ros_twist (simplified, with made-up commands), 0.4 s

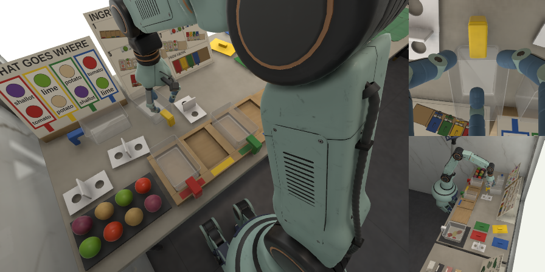R 461 103 101, 0 0 -100, 22 98 0, 48, tips 0 -32 146, 28 16 147, -27 16 147. Base. Head -29 57. Camera 39 177 528, 47 -26 -84, -48 -88 0

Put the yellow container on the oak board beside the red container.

twist: {linear: {x: -0.002, y: 0.001, z: -0.088}, angular: {x: 0.00, y: 0.01, z: 0.02}}
gripper: {position: 0.037}
thumb: {thumb_x: 0.000, thumb_y: 0.014, thumb_z: -0.003}
index: {index_x: -0.018, index_y: -0.012, index_z: -0.006}
middle: {middle_x: 0.018, middle_y: -0.012, middle_z: -0.006}
cmd_vel: {linear: {x: 0.000, y: 0.000}, angular: {z: 0.000}}
head: {pan: 0.00, tilt: 0.00}
